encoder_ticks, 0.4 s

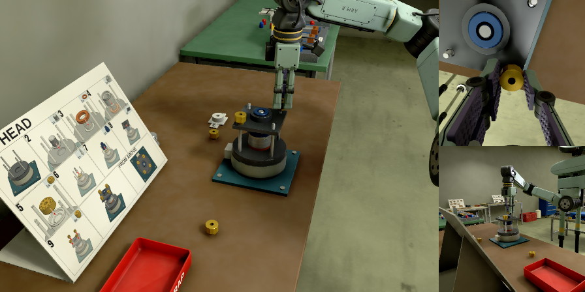R joints 84 106 -67 109 -67 105 -164, 603 -187 190, 0 0 -100, 27 -96 0, 26. Torso joints 616. Base. Camera 451 713 643, 28 -79 -55, -95 -32 -1
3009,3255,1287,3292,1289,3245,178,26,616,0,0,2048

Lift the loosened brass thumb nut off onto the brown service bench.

3003,3273,1301,3276,1310,3258,200,18,616,0,0,2048
